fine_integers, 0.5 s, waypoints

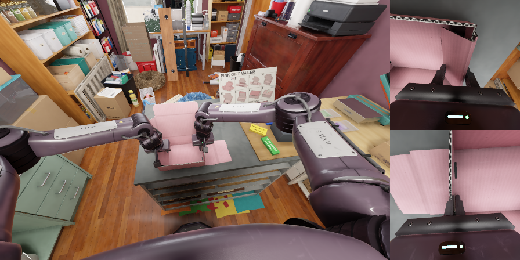R 533 -111 16, 8 0 -100, -2 100 0, 3. L 525 106 52, 34 -2 -94, 2 100 -2, 43. Base. Head -9 49. Camera 130 -13 648, 65 -10 -75, -15 -99 0
53326,-11057,1561,-323,30608,42,271,52463,10583,5212,278,27927,-304,4344,0,0,0,-1485,8508

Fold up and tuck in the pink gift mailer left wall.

53553,-10889,1361,-457,30732,48,352,52691,10751,4812,256,27572,-220,748,4,16,3,-1479,8510
